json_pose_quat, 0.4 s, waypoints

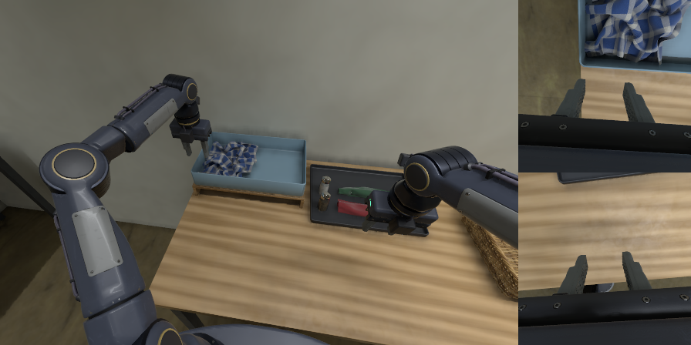R 372 -220 262, 18 0 -98, -3 -100 0, 46. L 606 296 228, 3 -1 -100, -3 -100 0, 50. Base. Head 8 45. Camera 53 12 725, 70 10 -71, 14 -99 0
{"right": {"position": [0.372, -0.220, 0.262], "rotation": [0.001, -0.996, 0.013, -0.088], "gripper": 0.046}, "left": {"position": [0.606, 0.296, 0.228], "rotation": [0.002, 1.000, -0.014, 0.016], "gripper": 0.050}, "base": [0.000, 0.000, 0.000], "head": [0.141, 0.786]}

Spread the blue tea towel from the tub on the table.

{"right": {"position": [0.373, -0.220, 0.262]}, "left": {"position": [0.638, 0.299, 0.213], "rotation": [0.000, 1.000, -0.014, 0.002]}}
